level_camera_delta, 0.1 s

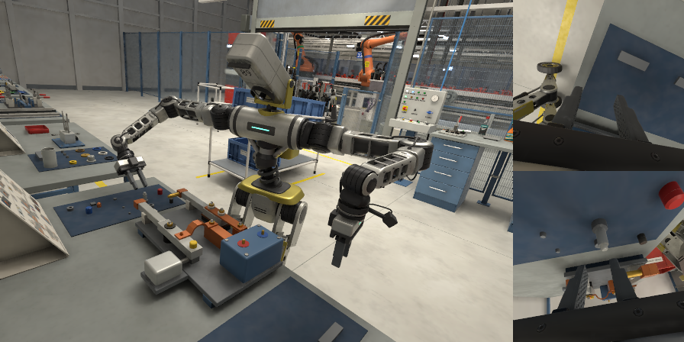R -438 507 1089, 57 70 -44, 62 -1 78, 32. L 256 421 594, 0 100 0, -58 0 -82, 45. Base. Camera 588, 3 34 94, 99 -10 0

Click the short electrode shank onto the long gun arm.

R490516509490479485500 L500500500500500500500 B500500500
